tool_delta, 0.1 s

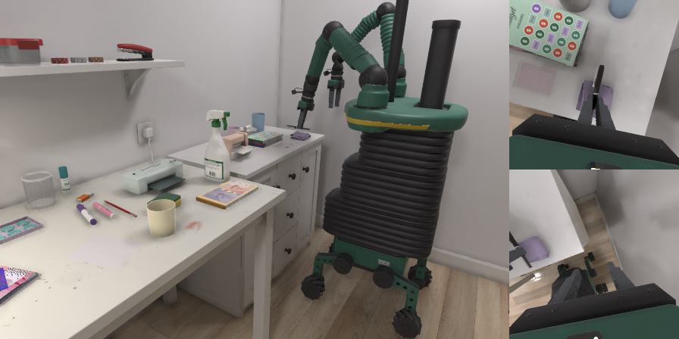R 460 319 1986, 0 100 0, 66 0 76, 60. L 257 416 1865, -17 98 9, 50 1 87, 10. Base. Camera 1241, 1 34 94, 100 -2 0

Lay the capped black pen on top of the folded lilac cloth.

R500499500500500500500 L496508526499501500491 B500500500
